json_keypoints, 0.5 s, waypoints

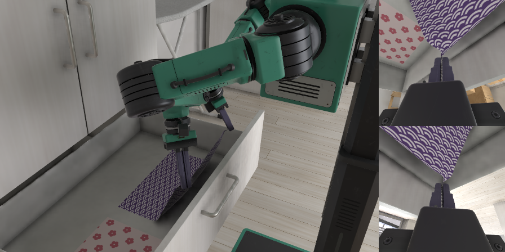R 294 -159 706, -30 -31 -90, 71 -70 0, 2. L 286 158 705, -32 31 -90, -70 -71 0, 2. Camera -77 839 1369, 39 -75 -53, -89 -46 0
{"right": {"points": [330.1, -121.4, 813.5, 285.8, -151.1, 705.5, 301.3, -166.3, 705.5]}, "left": {"points": [324.5, 120.4, 812.7, 278.8, 150.2, 705.3, 294.0, 165.7, 705.3]}}

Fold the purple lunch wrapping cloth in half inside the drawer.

{"right": {"points": [326.6, -111.4, 932.8, 280.4, -141.5, 825.5, 297.4, -158.2, 825.5]}, "left": {"points": [325.5, 119.6, 932.0, 278.5, 150.0, 825.3, 294.2, 165.9, 825.3]}}
